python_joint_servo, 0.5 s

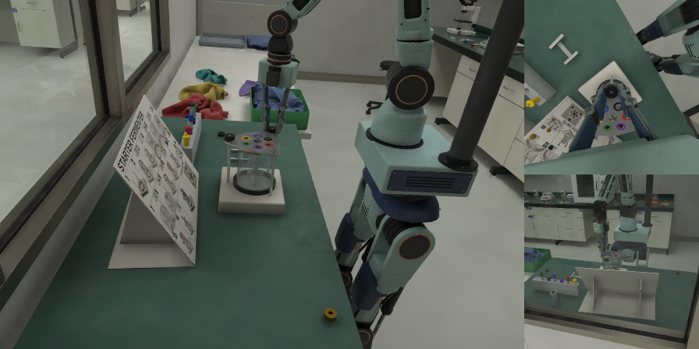R joints 13 9 -7 132 2 40 90, 349 -112 207, 0 0 -100, -93 37 0, 26. Torso joints 459. Base. Camera 451 933 642, -7 -86 -50, -100 4 8
arm.servo_j([0.234, 0.150, -0.117, 2.298, 0.036, 0.695, 1.578])
arm.gripper.move(0.026)
torso.move(0.459)
base.move(0.000, 0.000, 0.000)

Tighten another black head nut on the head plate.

arm.servo_j([0.120, 0.151, -0.236, 2.298, 0.058, 0.697, 2.504])
arm.gripper.move(0.000)
